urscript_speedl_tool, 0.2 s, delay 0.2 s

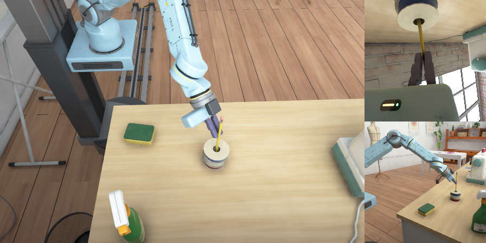R 97 560 396, 43 71 -56, 79 2 62, 6. Camera 1501, 0 79 61, 100 1 0

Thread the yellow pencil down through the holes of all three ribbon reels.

speedl(in_tool([0.053, -0.002, 0.052, 0.00, 0.00, 0.00]), a=5)
rq_move(255)
